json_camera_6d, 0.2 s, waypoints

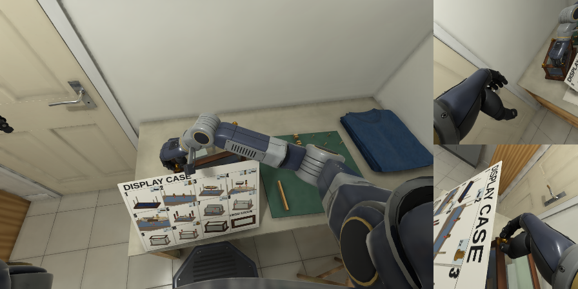R -141 76 667, 0 55 83, -99 -11 7, 11, tips 13 33 124, 24 57 125, 6 61 125, -9 41 62, -21 40 56. L -458 0 381, 8 38 92, -36 87 -33, 66, tips 15 -6 125, 21 -87 125, 4 -87 125, -12 -88 122, -27 -89 109. Base. Head -9 56. Camera 1577, 0 -55 -83
{"right": {"position": [-0.141, 0.076, 0.667], "rotation": [-0.128, 0.827, -0.548, -0.992, -0.105, 0.072], "gripper": 0.011, "thumb": [0.013, 0.033, 0.124], "index": [0.024, 0.057, 0.125], "middle": [0.006, 0.061, 0.125], "ring": [-0.009, 0.041, 0.062], "little": [-0.021, 0.040, 0.056]}, "left": {"position": [-0.458, 0.000, 0.381], "rotation": [0.930, 0.305, -0.204, -0.358, 0.874, -0.327], "gripper": 0.066, "thumb": [0.015, -0.006, 0.125], "index": [0.021, -0.087, 0.125], "middle": [0.004, -0.087, 0.125], "ring": [-0.012, -0.088, 0.122], "little": [-0.027, -0.089, 0.109]}, "base": [0.000, 0.000, 0.000], "head": [-0.148, 0.986]}

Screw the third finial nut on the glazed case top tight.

{"right": {"position": [-0.143, 0.079, 0.671], "rotation": [-0.523, 0.711, -0.470, -0.852, -0.434, 0.291], "gripper": 0.000, "thumb": [0.015, 0.039, 0.122], "index": [0.023, 0.054, 0.124], "middle": [0.006, 0.058, 0.124], "ring": [-0.010, 0.041, 0.062], "little": [-0.021, 0.040, 0.056]}, "left": {"position": [-0.458, -0.001, 0.381], "rotation": [0.930, 0.305, -0.203, -0.359, 0.874, -0.329], "gripper": 0.066, "thumb": [0.015, -0.006, 0.125], "index": [0.021, -0.087, 0.125], "middle": [0.004, -0.088, 0.125], "ring": [-0.012, -0.088, 0.122], "little": [-0.027, -0.090, 0.109]}, "base": [0.000, 0.000, 0.000], "head": [-0.148, 0.986]}
